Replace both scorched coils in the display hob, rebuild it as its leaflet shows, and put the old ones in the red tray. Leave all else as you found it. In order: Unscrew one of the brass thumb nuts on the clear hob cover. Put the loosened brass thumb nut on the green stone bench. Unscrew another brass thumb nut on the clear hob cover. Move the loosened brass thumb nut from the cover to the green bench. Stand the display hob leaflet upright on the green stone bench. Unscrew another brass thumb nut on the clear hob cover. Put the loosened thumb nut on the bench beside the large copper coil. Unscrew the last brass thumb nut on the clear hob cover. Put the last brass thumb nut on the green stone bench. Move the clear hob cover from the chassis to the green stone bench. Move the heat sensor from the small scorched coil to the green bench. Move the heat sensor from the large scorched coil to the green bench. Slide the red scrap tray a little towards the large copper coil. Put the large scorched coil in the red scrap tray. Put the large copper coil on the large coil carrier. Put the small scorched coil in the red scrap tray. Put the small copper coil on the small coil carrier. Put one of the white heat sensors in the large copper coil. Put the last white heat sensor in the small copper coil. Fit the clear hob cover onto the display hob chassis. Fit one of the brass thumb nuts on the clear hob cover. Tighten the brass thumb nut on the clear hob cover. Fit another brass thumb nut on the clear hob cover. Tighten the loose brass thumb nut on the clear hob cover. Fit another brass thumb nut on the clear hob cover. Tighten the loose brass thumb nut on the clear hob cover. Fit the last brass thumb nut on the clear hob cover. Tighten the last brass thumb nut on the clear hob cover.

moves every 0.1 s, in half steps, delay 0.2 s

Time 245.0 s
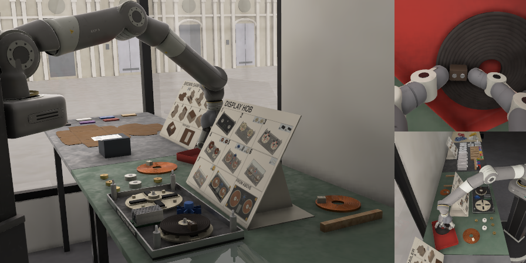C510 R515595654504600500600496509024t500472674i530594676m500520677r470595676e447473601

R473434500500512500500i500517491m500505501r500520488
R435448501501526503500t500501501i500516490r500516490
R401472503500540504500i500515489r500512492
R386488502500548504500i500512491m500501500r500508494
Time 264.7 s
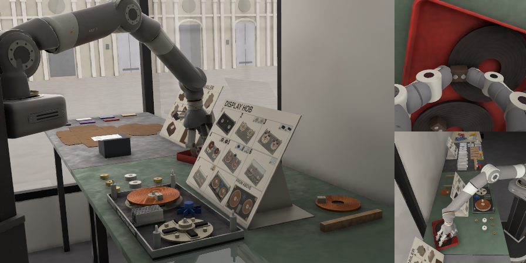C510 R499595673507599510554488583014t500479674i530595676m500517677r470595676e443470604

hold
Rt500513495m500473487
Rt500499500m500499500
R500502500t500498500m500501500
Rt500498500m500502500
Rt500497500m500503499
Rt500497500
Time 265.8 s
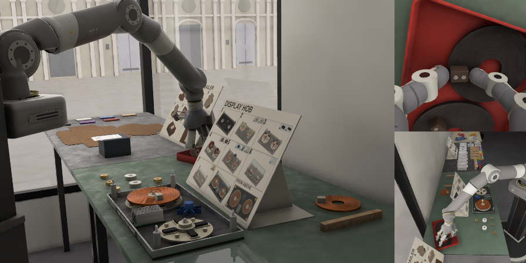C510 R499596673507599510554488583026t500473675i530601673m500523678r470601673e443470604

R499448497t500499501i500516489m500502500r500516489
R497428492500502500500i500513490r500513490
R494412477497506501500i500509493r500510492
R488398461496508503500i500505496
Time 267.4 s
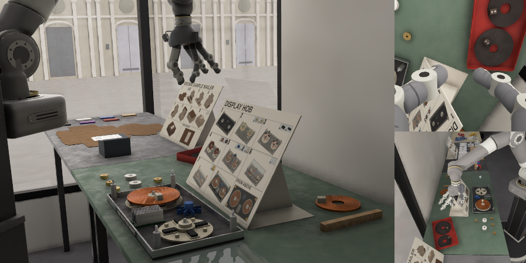C510 R489517640501600502573498569030t500472676i530623659m500526678r470624657e421417573

R495508491
R499508497497502501500
hold
hold
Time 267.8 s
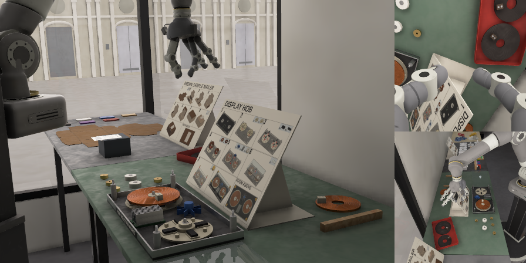C510 R488516637500600500575500567030t500472676i530623659m500526678r470624657e420416572

hold
B500500497
B502500489
B504500477
R503500499 B505500466
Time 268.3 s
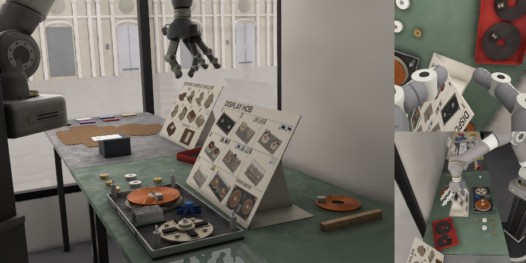C510 R489515636500600500575500566030t500472676i530623659m500526678r470624657e421416572

B507500455
B508500446
R503500499 B509499438
B510499432
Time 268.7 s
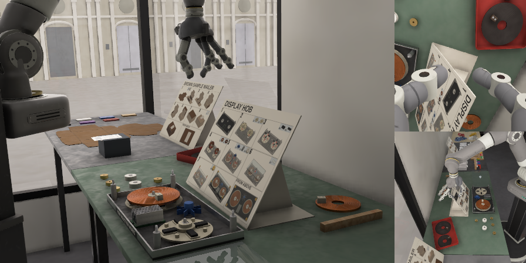C510 R503515624500600500582500557030t500472676i530623659m500526678r470624657e429416568

R502500496 B511499428
B512499425
B512499425
B512499426
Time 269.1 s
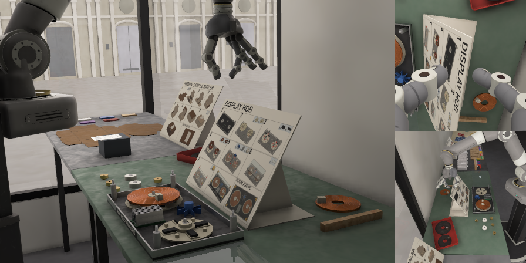C510 R526515598500600500592500538030t500472676i530623659m500526678r470624657e442416559

B511499429
B510499433
B509499440
B508499449
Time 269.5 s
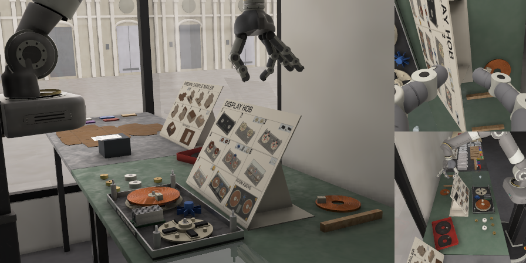C510 R543515567500600500599500516030t500472676i530623659m500526678r470624657e452416548

R499500502 B506500458
B505500468
R498498504 B503500480
B501500491
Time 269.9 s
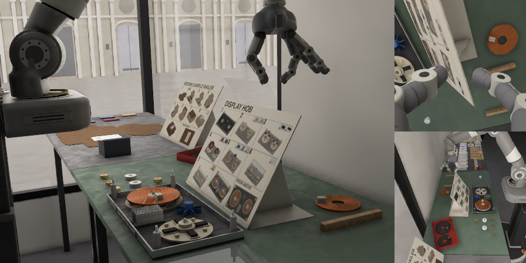C510 R551516545500600500600500502030t500472676i530623659m500526678r470624657e457416541

R498500504
hold
R500500500
hold
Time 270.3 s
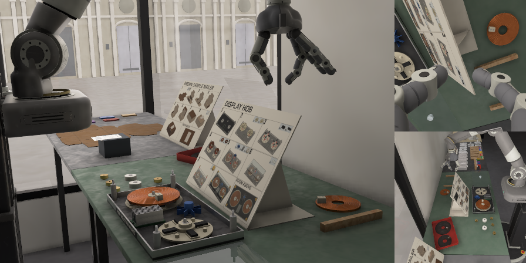C510 R551515541500600500600500499030t500472676i530623659m500526678r470624657e457416540

hold
R500482500
R504470500
R524486501500502500500
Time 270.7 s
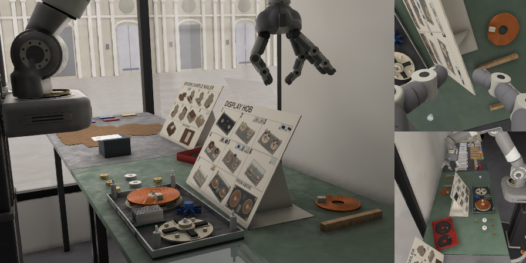C510 R551515541500600500600500499030t500472676i530623659m500526678r470624657e457415540

R550518502501504503500
R572554502
R581580502499504502500
R575592501500506500500
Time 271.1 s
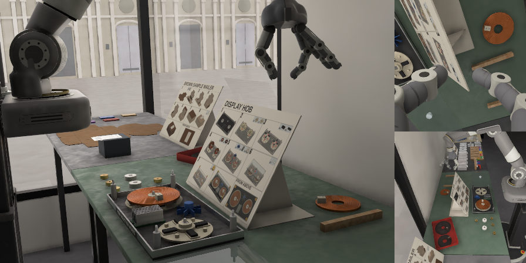C510 R559515542499600500600501497030t500472676i530623659m500526678r470624657e467423540

R566598501500504500500
R555606500500502500500
R545614500501502498500
R529618501
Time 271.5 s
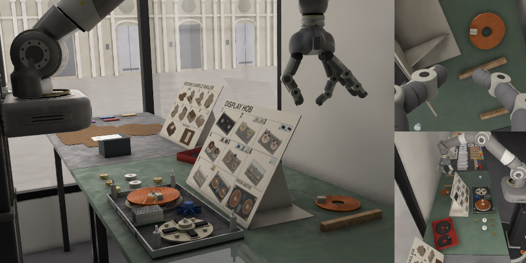C510 R575535542497600499600503494030t500472676i530623659m500526678r470624657e484442541

R513618500501502498500
R505618498
R503616499
R500602500
